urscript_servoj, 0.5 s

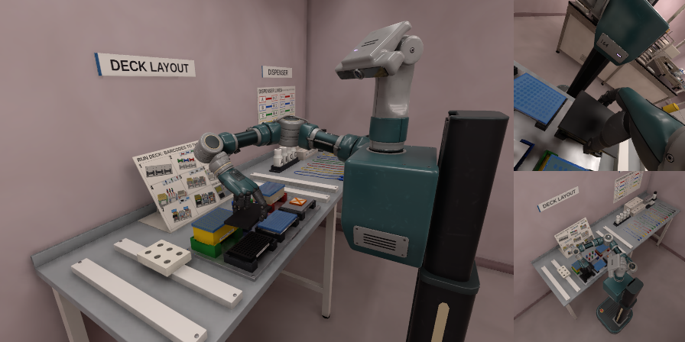R joints 101 11 -95 85 139 -100 -103, 388 68 137, -6 -4 -100, -100 0 6, 81, tips 14 -2 126, 23 94 126, 6 94 126, -10 43 56, -22 42 51. Torso joints 593. Base. Camera -23 642 489, 52 -80 -30, -84 -54 -4
servoj([1.7625, 0.1939, -1.6654, 1.4908, 2.4343, -1.7520, -1.7907])
rq_move(39)
set_thumb([0.014, -0.002, 0.126])
set_index([0.023, 0.094, 0.126])
set_middle([0.006, 0.094, 0.126])
set_ring([-0.010, 0.043, 0.056])
set_little([-0.022, 0.042, 0.051])
set_torso([0.593])
set_base([0.000, 0.000, 0.0000])

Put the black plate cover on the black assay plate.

servoj([1.6778, 0.1691, -1.7180, 1.4911, 2.3517, -1.6862, -1.8338])
rq_move(79)
set_thumb([0.015, 0.015, 0.128])
set_index([0.023, 0.085, 0.127])
set_middle([0.006, 0.085, 0.125])
set_ring([-0.010, 0.042, 0.056])
set_torso([0.594])
set_base([0.000, 0.000, -0.0003])
